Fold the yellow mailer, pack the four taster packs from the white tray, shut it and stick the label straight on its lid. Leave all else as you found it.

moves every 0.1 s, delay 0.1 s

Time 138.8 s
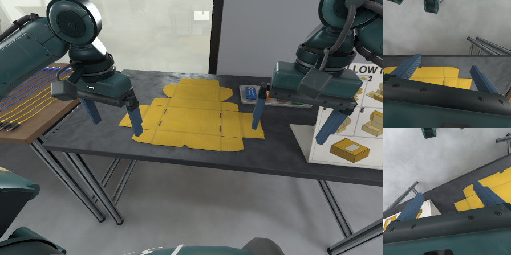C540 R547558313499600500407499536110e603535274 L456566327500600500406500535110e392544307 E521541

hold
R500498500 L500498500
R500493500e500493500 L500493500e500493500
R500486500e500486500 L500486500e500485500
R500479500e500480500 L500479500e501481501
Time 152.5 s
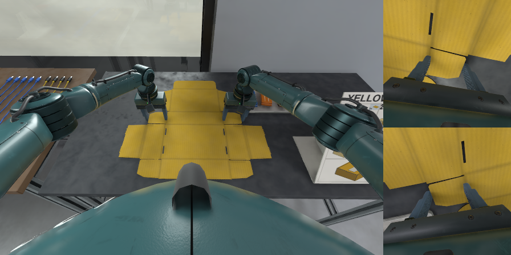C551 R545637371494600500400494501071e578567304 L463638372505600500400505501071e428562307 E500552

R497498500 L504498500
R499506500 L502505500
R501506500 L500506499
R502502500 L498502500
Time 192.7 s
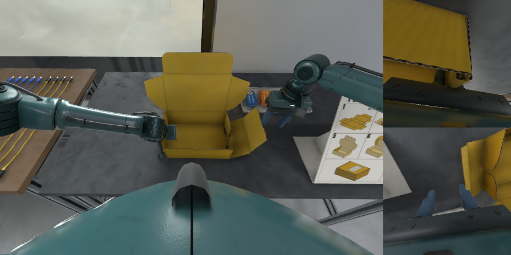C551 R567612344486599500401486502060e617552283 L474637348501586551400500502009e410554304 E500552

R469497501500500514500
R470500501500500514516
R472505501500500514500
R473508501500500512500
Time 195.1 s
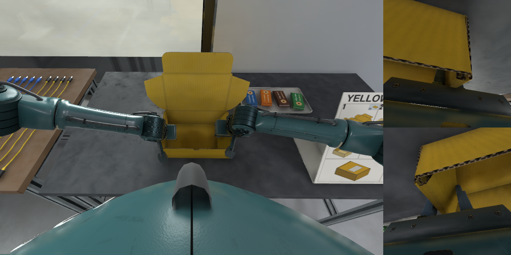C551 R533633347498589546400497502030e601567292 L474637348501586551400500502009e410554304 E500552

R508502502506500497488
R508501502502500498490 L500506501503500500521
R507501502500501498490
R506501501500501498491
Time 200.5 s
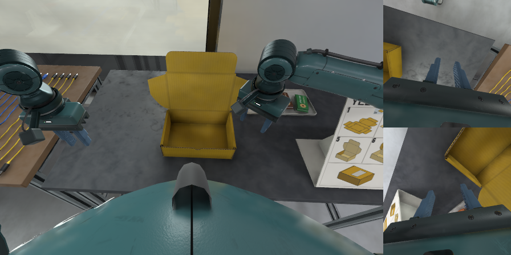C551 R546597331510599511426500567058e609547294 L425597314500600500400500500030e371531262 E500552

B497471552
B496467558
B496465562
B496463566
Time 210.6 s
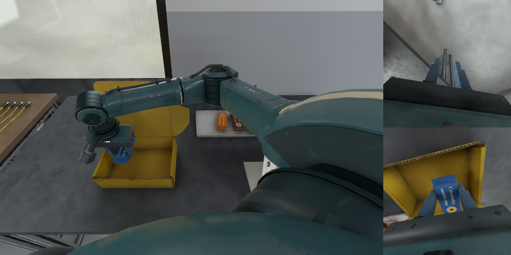C545 R445614332500599514400500499047e518557342 L390599244500600500423500436030e380533171 E460546

hold
R500501500
hold
hold
hold
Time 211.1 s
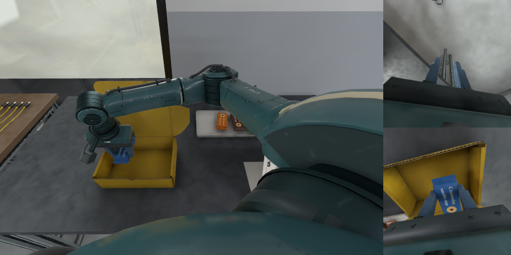C545 R445615332500599513400500499047e518557342 L390599244500600500423500436030e380533171 E460546

R500520502
R499540503
R500551502500501499500
R499546502501501500500e496518492
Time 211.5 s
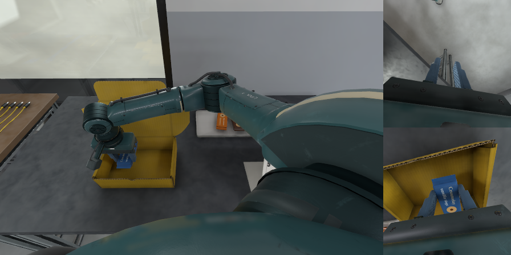C545 R444628332500599513400500500047e517563340 L390599244500600500423500436030e380533171 E460546

R500537501
R499523501
R500512500
R500505501500500500514
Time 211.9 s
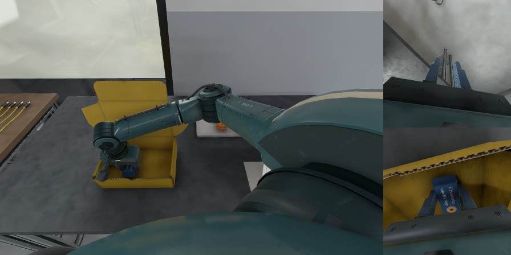C545 R444639333500599514400500500047e516568338 L390599244500600500423500436030e380533171 E460546

R501504500500500500513
hold
hold
R500496500
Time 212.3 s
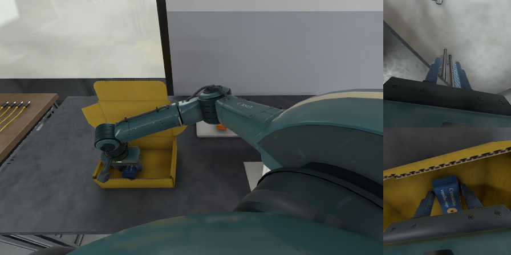C545 R444640333500599514400500500060e516568337 L390599244500600500423500436030e380533171 E460546

R500479500
R500460501
R499449501e502476510
R503452500500499500500e505476510
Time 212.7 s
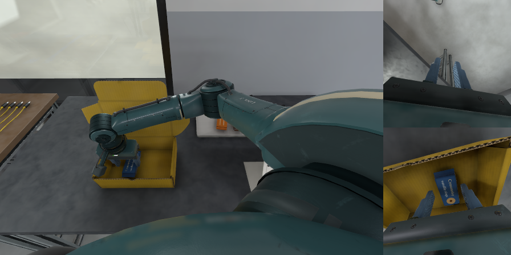C545 R444626333500599514400500500060e517562340 L390599244500600500423500436030e380533171 E460546

R521459504500493502500
R542469508500488505500
R556476511501486506500
R559481511501487505500
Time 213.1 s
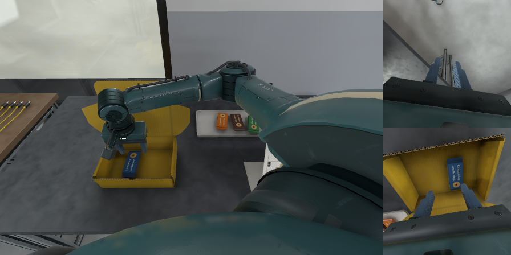C545 R458612336492599515401494486060e536555346 L390599244500600500423500436030e380533171 E460546

R559486511502490504500
R560489512502493503500
R561491514503495502500e571481485
R562493517503497501500
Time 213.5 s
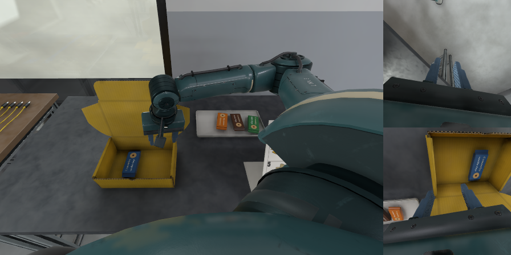C545 R483606341485597517404489474060e566549343 L390599244500600500423500436030e380533171 E460546

R560495520504500500500
R558497523504503500500
R555499530504507499500
R552502538504510498500
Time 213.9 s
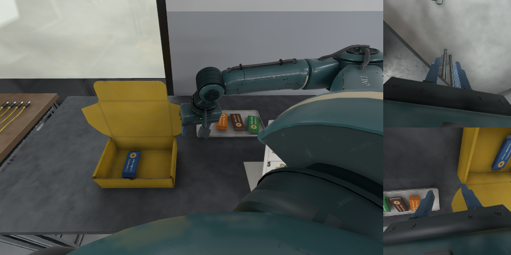C545 R508605351485596523403491477060e590541330 L390599244500600500423500436030e380533171 E460546

R545507546503513497500
R538512551502516496500
R533514555502517496500
R530515557503517496500
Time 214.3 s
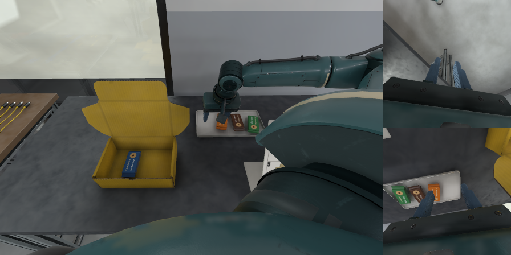C545 R525609371495596528400496498060e595540326 L390599244500600500423500436030e380533171 E460546

R529516557503517496500
R526515552503515496500
R516510534502510498500
hold
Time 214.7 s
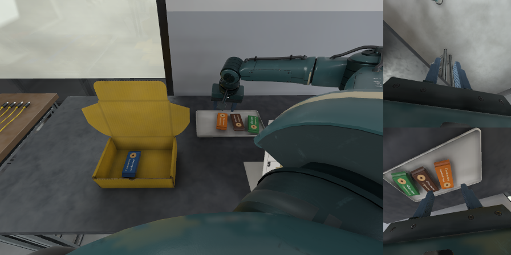C545 R535614391506595531402500518060e590543330 L390599244500600500423500436030e380533171 E460546

R499500501
hold
hold
hold
R501523499
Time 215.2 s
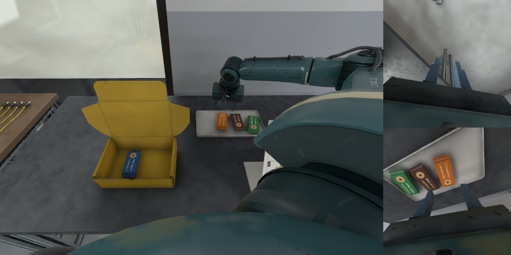C545 R535614391506595532402500518060e590543330 L390599244500600500423500436030e380533171 E460546

R501545497e492506506
R501551497e488510508
R500540500
R501530499
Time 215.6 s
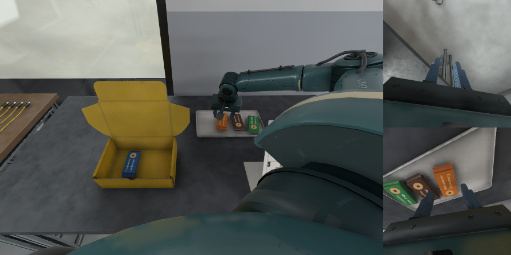C545 R535631391506595532402500518060e586547333 L390599244500600500423500436030e380533171 E460546

R500520500
R500512500
R500506500500500500477
hold
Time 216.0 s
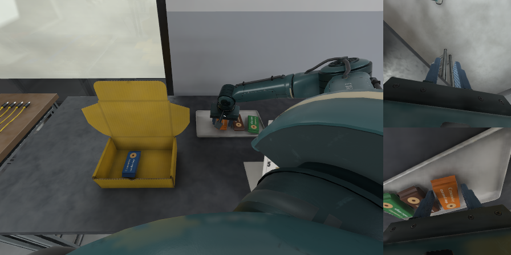C545 R536639391506595532402500518059e584549334 L390599244500600500423500436030e380533171 E460546

hold
hold
R500497500
R500484500
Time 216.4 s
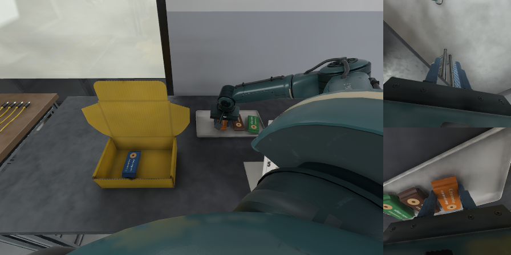C545 R535639391506595532402500518047e584549334 L390599244500600500423500436030e380533171 E460546

R499468497
R494458481
R488457462499501502500
R485461450498501502500
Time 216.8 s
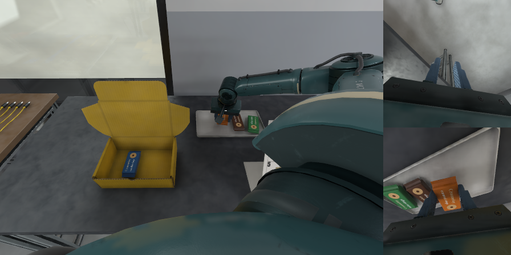C545 R534625385505595532402499518047e590543329 L390599244500600500423500436030e380533171 E460546

R482466445496500502500
R478474442494500502500
R474479440493499501500
R468486442491498500500
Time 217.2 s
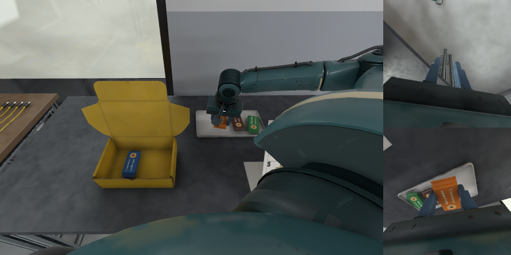C545 R526612363502596527402497519047e594541327 L390599244500600500423500436030e380533171 E460546

R462492443490496499500
R456499448491494497500e460514529
R451503454493493496500
R445504463497491497500
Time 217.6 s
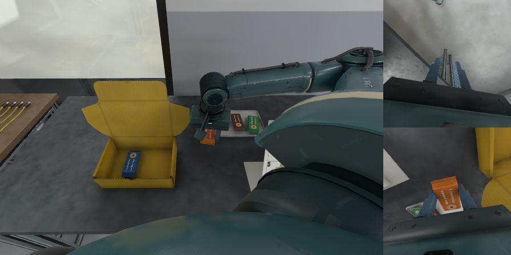C545 R509609340504599516401502512047e579546337 L390599244500600500423500436030e380533171 E460546

R440505471501491498500
R437505484506492501500
R433506493509494502500e428515511
R434509504512497503500e432510504
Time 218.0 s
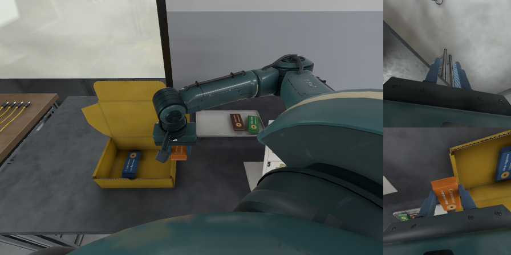C545 R484611330503598519400503501047e549554346 L390599244500600500423500436030e380533171 E460546

R439511510512499503500e439508498
R461508509508500503500
R485503504
R499500502
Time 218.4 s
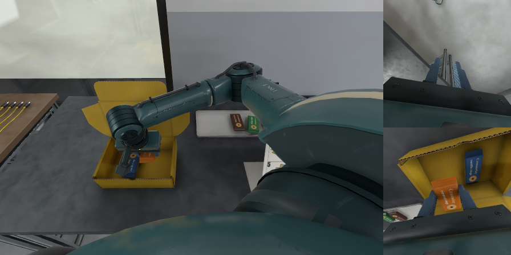C545 R464615333501595532400501500047e533557345 L390599244500600500423500436030e380533171 E460546

hold
hold
hold
R501520500
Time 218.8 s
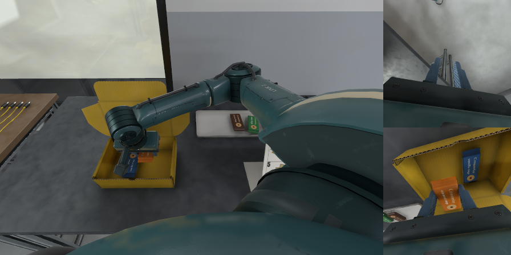C545 R464615333500595532400500500047e533557345 L390599244500600500423500436030e380533171 E460546

R501540500
R500551499
R500548499e497519493
R501537499
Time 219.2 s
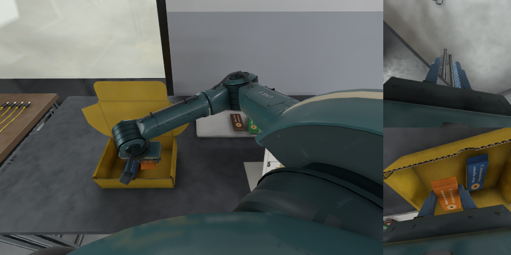C545 R464631333500595532400500500047e532565342 L390599244500600500423500436030e380533171 E460546

R500523500
R500511499
R500505499500500500514
R500503500500500500513
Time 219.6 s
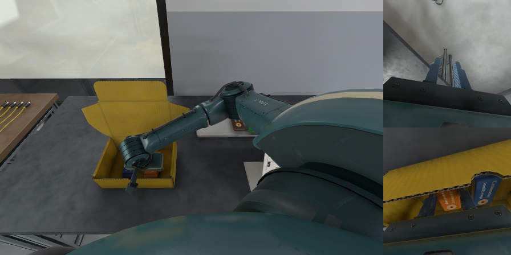C545 R464639333500595533400500500047e532568341 L390599244500600500423500436030e380533171 E460546

hold
hold
R501496500
R501479500
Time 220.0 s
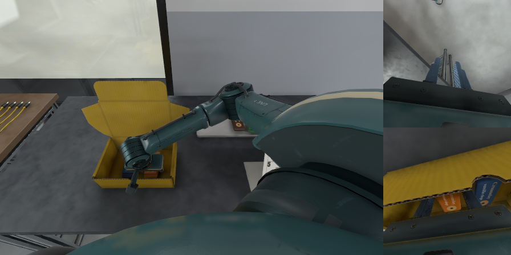C545 R464640333500595533400500500060e532568341 L390599244500600500423500436030e380533171 E460546

R500461500
R499451500e501478508
R503451502500499499500e505476509
R521458509498493500500e530476509
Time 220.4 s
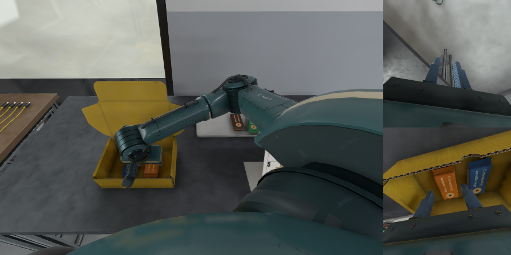C545 R464624333499595533400499500060e533560344 L390599244500600500423500436030e380533171 E460546

R542466516496486501500e560474507
R555475520495485502500e576475499
R558480521496487502500e579477489
R559485523497491501500e578479480
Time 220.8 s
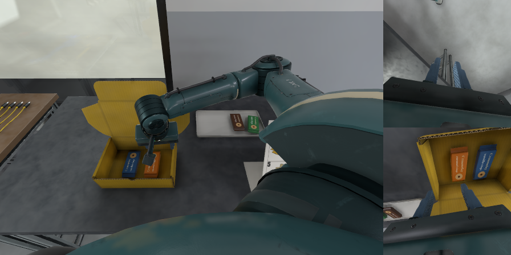C545 R481610339492596527402497482060e562550344 L390599244500600500423500436030e380533171 E460546

R559489524498494500500e572480473
R561492527e564481467
R560494530499499499500e556481465
R557499534498502498500
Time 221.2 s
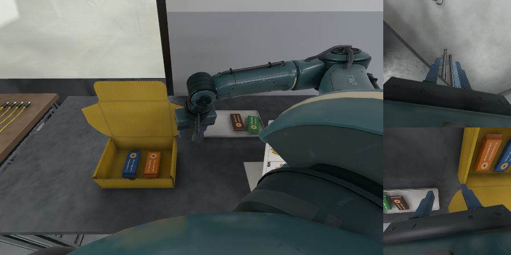C545 R506606350490597524403496474060e589542331 L390599244500600500423500436030e380533171 E460546

R555503538497506498500
R553508542496508497500
R550510543496509497500
R548512544496510497500
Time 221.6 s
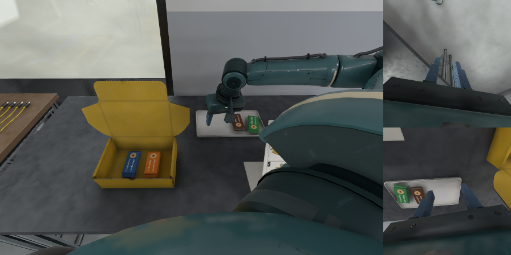C545 R529608366494598520402498482060e598538322 L390599244500600500423500436030e380533171 E460546

R548514546496510498500
R547514546497510498500
R543513542498509499500
R527508526499505499500
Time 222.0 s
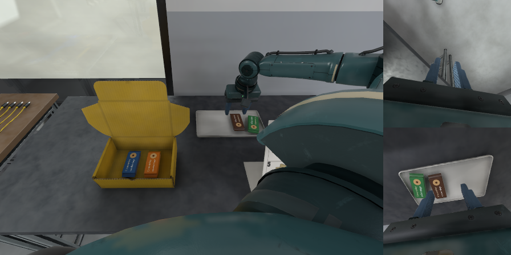C545 R549613384499599514400500497060e598538323 L390599244500600500423500436030e380533171 E460546

R511503510500502499500
hold
hold
hold
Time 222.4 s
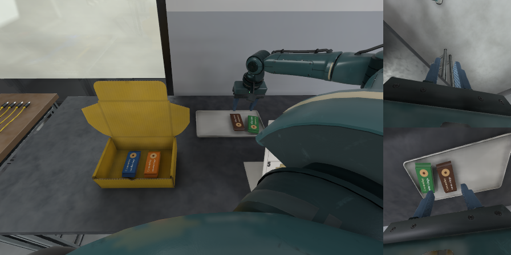C545 R554614389500599514400500500060e597539324 L390599244500600500423500436030e380533171 E460546

hold
R500523505501498500500
R500545509502497500500
R500552507501497500500
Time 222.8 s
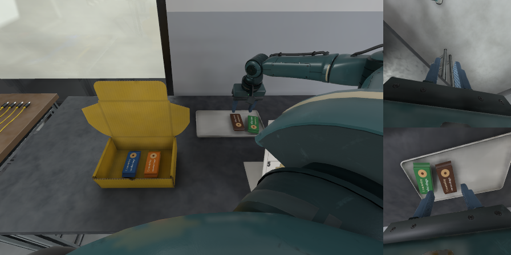C545 R554623391500599515400500498060e595541326 L390599244500600500423500436030e380533171 E460546

R500542503
R500529500
R500521499
R500512500
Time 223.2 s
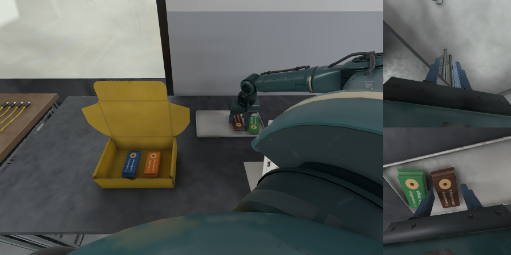C545 R554637391500599515400500497060e591545329 L390599244500600500423500436030e380533171 E460546

R500506500500500500477
R500501500
hold
hold
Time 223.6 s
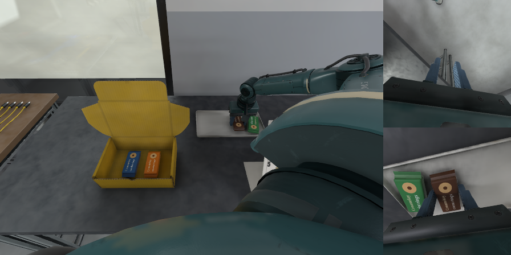C545 R554639391500599515400500497047e590545330 L390599244500600500423500436030e380533171 E460546

hold
hold
R500497500
R500484500
R497470497
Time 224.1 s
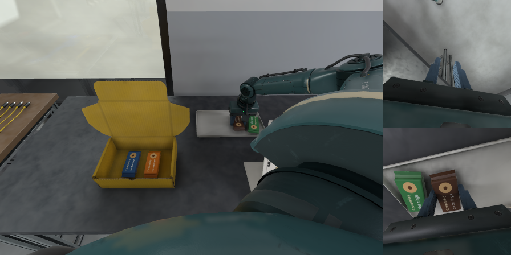C545 R554636391500599515400500497047e591545329 L390599244500600500423500436030e380533171 E460546

R485464481500498500500
R471467464499497501500
R464472453498495500500
R463476450497494499500
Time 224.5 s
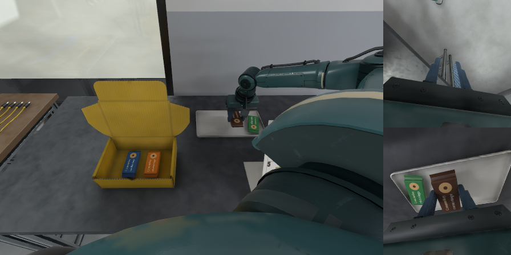C545 R544623379499599515400500492047e596540324 L390599244500600500423500436030e380533171 E460546

R461481449497493499500
R460486448497493499500
R458490449497493499500
R456492449497493499500e482508518
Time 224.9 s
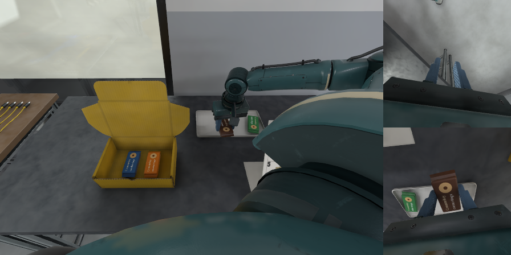C545 R527616358499599511402501482047e595540325 L390599244500600500423500436030e380533171 E460546

R454494452497494499500e474508523
R450493455497494500500
R447495460497496500500
R443495465
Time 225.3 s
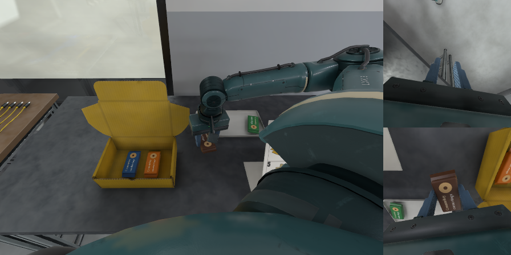C545 R507613339500600508403502475047e582544336 L390599244500600500423500436030e380533171 E460546

R439496473499501501500
R437496482500503502500
R436498489501505502500
R435500495502507501500e432508510
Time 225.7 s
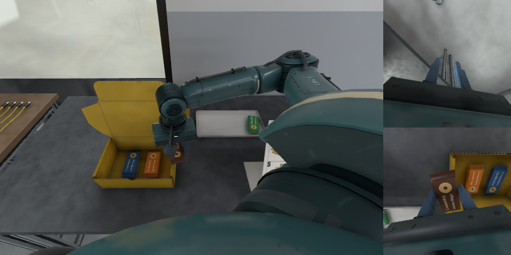C545 R482612331499600508402500479047e555551345 L390599244500600500423500436030e380533171 E460546

R434502501503509501500e431505504
R434504506504510501500
R435507511505511501500
R440507513505511501500
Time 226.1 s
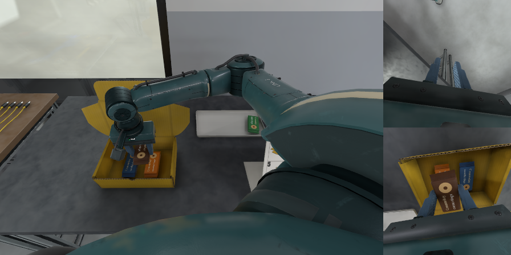C545 R454613332500599513400501493047e527554345 L390599244500600500423500436030e380533171 E460546

R462505509504508501500
R486502504
hold
hold
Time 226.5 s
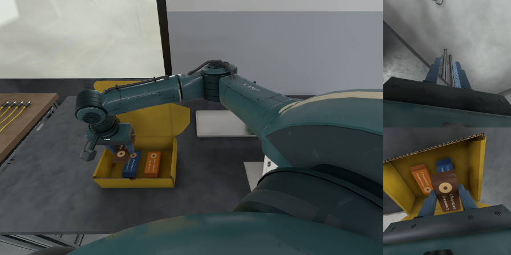C545 R444614334500599516400500500047e517555342 L390599244500600500423500436030e380533171 E460546

hold
hold
R500515501
R500530501
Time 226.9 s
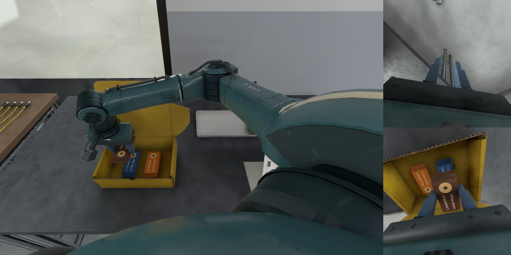C545 R444616335500599516400500500047e517556342 L390599244500600500423500436030e380533171 E460546

R500539500e498515495
R499537500
R499529500
R500521500
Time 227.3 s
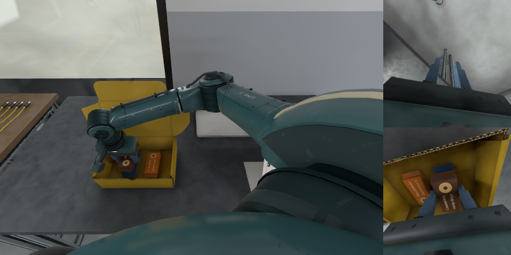C545 R444631335501599516400501500047e516562340 L390599244500600500423500436030e380533171 E460546

R500511500
R500506500500500500514
R500503500500500500513
hold
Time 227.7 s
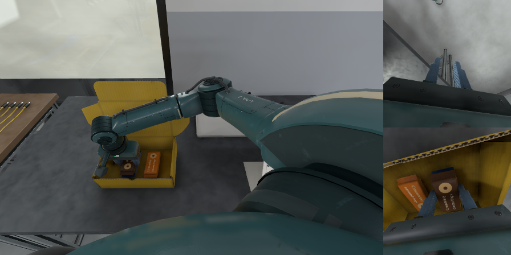C545 R444635335500599516400500500056e516564339 L390599244500600500423500436030e380533171 E460546

R500500500
R501497500
R501484500
R500470500
